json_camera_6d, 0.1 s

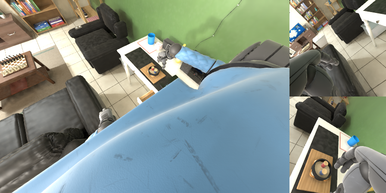R 132 -255 755, 4 45 89, -29 -85 44, 58, tips 17 8 124, 27 82 125, 6 83 125, -13 40 67. L -195 135 595, 0 44 90, 60 72 -35, 96, tips 17 13 122, 29 -106 123, 6 -107 125, -18 -107 121. Camera 1616, 0 -44 -90
{"right": {"position": [0.132, -0.255, 0.755], "rotation": [-0.955, 0.279, -0.099, -0.294, -0.851, 0.436], "gripper": 0.058, "thumb": [0.017, 0.008, 0.124], "index": [0.027, 0.082, 0.125], "middle": [0.006, 0.083, 0.125], "ring": [-0.013, 0.040, 0.067]}, "left": {"position": [-0.195, 0.135, 0.595], "rotation": [0.798, -0.541, 0.264, 0.602, 0.717, -0.350], "gripper": 0.096, "thumb": [0.017, 0.013, 0.122], "index": [0.029, -0.106, 0.123], "middle": [0.006, -0.107, 0.125], "ring": [-0.018, -0.107, 0.121]}}

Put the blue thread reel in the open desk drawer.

{"right": {"position": [0.127, -0.277, 0.765], "rotation": [-0.987, 0.161, -0.012, -0.149, -0.881, 0.449], "gripper": 0.046, "thumb": [0.017, 0.016, 0.124], "index": [0.027, 0.077, 0.125], "middle": [0.006, 0.078, 0.125], "ring": [-0.013, 0.040, 0.066]}, "left": {"position": [-0.207, 0.141, 0.591], "rotation": [0.798, -0.541, 0.266, 0.603, 0.717, -0.350], "gripper": 0.096, "thumb": [0.017, 0.013, 0.122], "index": [0.029, -0.106, 0.124], "middle": [0.006, -0.107, 0.125], "ring": [-0.018, -0.107, 0.121]}}
